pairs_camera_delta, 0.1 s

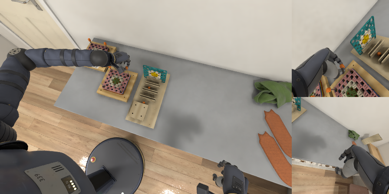R 280 289 515, 5 35 93, 58 -78 26, 15, tips 15 26 124, 15 68 126, 6 43 74, -10 40 66, -22 39 59. L -115 -175 773, 7 33 94, -59 77 -23, 3, tips 15 -34 124, 16 -59 125, 6 -45 63, -11 -43 56, -22 -42 51. Base. Camera 794, -5 -35 -93

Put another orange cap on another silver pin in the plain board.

R: position x=+0 y=+0 z=+0 grip=+1 thumb thumb_x=+0 thumb_y=+0 thumb_z=+0 index index_x=+0 index_y=+0 index_z=+0 middle middle_x=+0 middle_y=+0 middle_z=+0 ring ring_x=+0 ring_y=+0 ring_z=+0 little little_x=+0 little_y=+0 little_z=+0 | L: position x=+2 y=+7 z=+11 grip=-3 thumb thumb_x=+1 thumb_y=-10 thumb_z=-3 index index_x=+2 index_y=+10 index_z=-4 middle middle_x=+0 middle_y=+1 middle_z=+1 ring ring_x=+0 ring_y=+0 ring_z=+0 little little_x=+1 little_y=+0 little_z=+0 | base forward=+0 left=+0 turn_left=+0.0
